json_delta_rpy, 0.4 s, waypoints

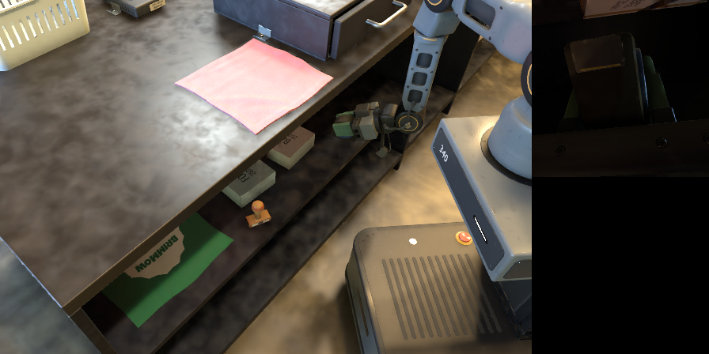R 286 -384 531, 83 -36 -43, 39 92 -2, 32. Camera 547 485 1322, -4 -66 -75, -100 7 -1

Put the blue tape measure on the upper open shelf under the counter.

{"arm": {"position": {"x": -6.4, "y": -75.8, "z": -56.5}, "rotation": {"roll": 2.1, "pitch": 3.4, "yaw": -10.2}, "grip": 0.00}}
